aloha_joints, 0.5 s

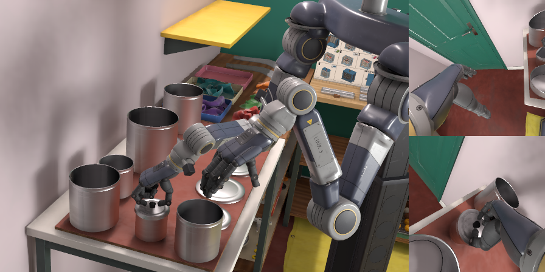R joints 4 20 -32 81 -16 -72 46, 541 -105 98, 0 0 -100, 96 -28 0, 15, tips 17 25 106, 17 68 107, 6 43 75, -10 40 66, -21 39 60. L joints 20 35 -20 121 12 -115 10, 459 202 338, 0 0 -100, -100 0 0, 96, tips 15 12 123, 21 -106 124, 4 -106 125, -13 -107 122, -28 -104 102. Torso joints 728. Base. Camera 896 1106 910, -34 -84 -42, -94 33 9
[0.348, 0.607, -0.358, 2.108, 0.214, -2.016, 0.177, 1.00, 0.015, 0.012, 0.123, 0.021, -0.106, 0.124, 0.004, -0.106, 0.125, -0.013, -0.107, 0.122, -0.028, -0.104, 0.102, 0.070, 0.352, -0.558, 1.421, -0.272, -1.254, 0.807, 0.16, 0.017, 0.025, 0.106, 0.017, 0.068, 0.107, 0.006, 0.043, 0.075, -0.010, 0.040, 0.066, -0.021, 0.039, 0.060, 0.728, 0.000, 0.000, 0.000]

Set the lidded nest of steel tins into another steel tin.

[0.348, 0.607, -0.358, 2.108, 0.214, -2.016, 0.177, 1.00, 0.015, 0.012, 0.123, 0.021, -0.106, 0.124, 0.004, -0.106, 0.125, -0.013, -0.107, 0.122, -0.028, -0.104, 0.102, 0.070, 0.351, -0.558, 1.419, -0.273, -1.252, 0.809, 0.09, 0.017, 0.029, 0.106, 0.017, 0.062, 0.107, 0.006, 0.043, 0.074, -0.010, 0.040, 0.066, -0.021, 0.039, 0.059, 0.728, 0.000, 0.000, 0.000]
